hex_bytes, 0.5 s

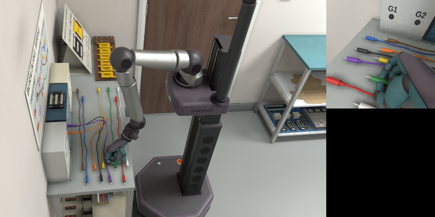R -89 1299 964, 9 86 -49, -98 0 -17, 0, tips 18 35 106, 19 56 107, 7 44 63, -10 41 57, -22 41 52. Base. Camera 1295, 7 68 73, 99 -11 0

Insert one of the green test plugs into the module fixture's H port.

90C8A33DB69686BB7BFFF7F97C58217FA84082A80080D7F68058167FA7FB80D7F5800800800
